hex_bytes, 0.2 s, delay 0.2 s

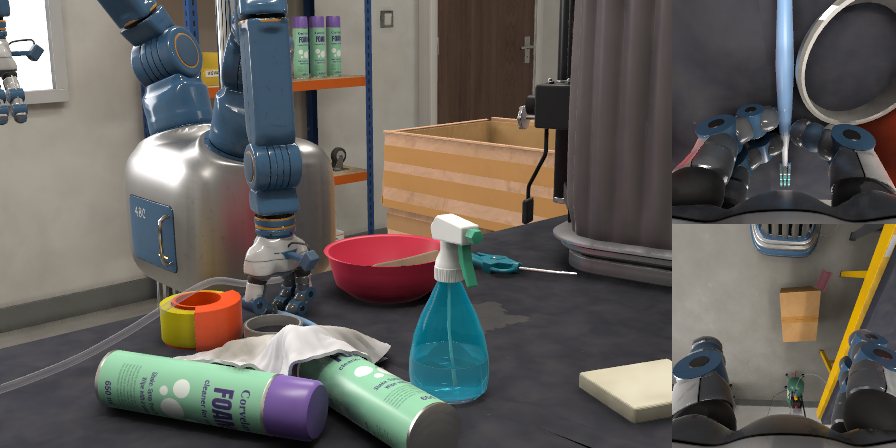R -572 127 1474, 0 100 0, 62 0 -79, 115, tips 0 -72 116, 15 70 117, -15 70 117. L -96 416 1254, 0 100 0, -71 0 -70, 7, tips 0 17 107, 15 -13 109, -15 -12 110. Camera 429, -1 22 97, 100 2 0

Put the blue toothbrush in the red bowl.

80080080080080080000080080080080080080080080080086C7F7776800800800FFF80080080080280D7F6800800800
